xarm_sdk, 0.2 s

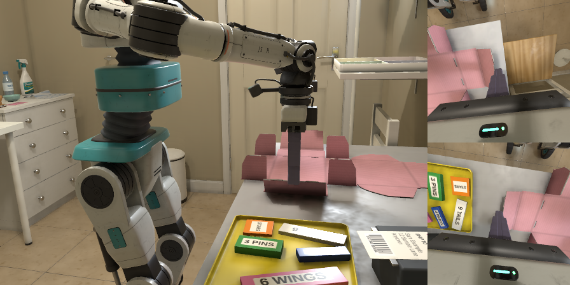R 491 -247 65, 0 -1 -100, 3 100 -1, 0. L 506 263 66, 0 1 -100, 3 100 1, 0. Base. Camera 508 -1043 361, -23 94 -26, 97 23 -4
right.set_servo_cartesian([491.1, -247.2, 65.2, -179.3, 0.0, 178.1])
right.set_gripper_position(0)
left.set_servo_cartesian([506.1, 263.3, 66.0, 179.3, 0.0, 178.4])
left.set_gripper_position(0)
base.move(0.0, 0.0, 0.0)

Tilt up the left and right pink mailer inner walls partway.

right.set_servo_cartesian([491.9, -216.7, 79.2, -180.0, 0.1, 178.4])
left.set_servo_cartesian([506.1, 233.5, 80.0, 180.0, 0.0, 178.4])
left.set_gripper_position(10)
